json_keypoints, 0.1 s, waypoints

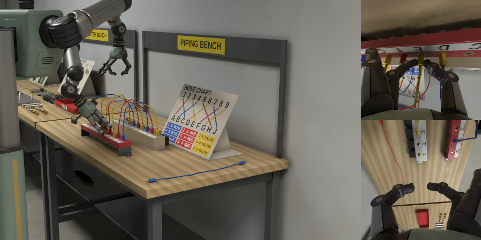R 578 22 293, -2 1 -100, -96 29 3, 24, tips 0 -22 129, 23 102 129, 0 20 131, -23 102 129. L 350 -127 86, 52 -41 -75, 58 81 -5, 9, tips 0 14 144, 23 -92 138, 0 -13 146, -23 -87 140. Base. Camera -1148 -1899 608, 74 64 -21, 66 -75 0
{"right": {"points": [580.6, 20.7, 413.4, 598.8, 16.1, 292.8, 556.8, 28.8, 294.0], "thumb": [0.0, -21.8, 129.1], "index": [23.0, 102.2, 129.2], "middle": [0.0, 19.7, 130.7], "ring": [-23.0, 102.4, 129.2]}, "left": {"points": [287.5, -77.2, 175.9, 358.3, -114.6, 85.3, 341.4, -138.4, 86.7], "thumb": [0.0, 13.7, 144.3], "index": [23.0, -91.6, 138.3], "middle": [0.0, -13.2, 146.2], "ring": [-23.0, -86.9, 140.5]}, "base": [0.0, 0.0, 0.000]}

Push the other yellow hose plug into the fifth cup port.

{"right": {"points": [584.2, 33.7, 413.5, 603.0, 29.2, 293.0, 560.6, 41.6, 294.1], "thumb": [0.0, -22.1, 129.2], "index": [23.0, 102.3, 129.3], "middle": [0.0, 19.9, 130.1], "ring": [-23.0, 102.3, 129.3]}, "left": {"points": [292.1, -64.7, 175.5, 360.2, -104.8, 84.7, 348.6, -121.1, 85.3], "thumb": [0.0, 9.9, 143.3], "index": [23.0, -93.6, 136.3], "middle": [0.0, -5.2, 144.2], "ring": [-23.0, -87.9, 140.5]}, "base": [-3.4, -12.4, 0.001]}
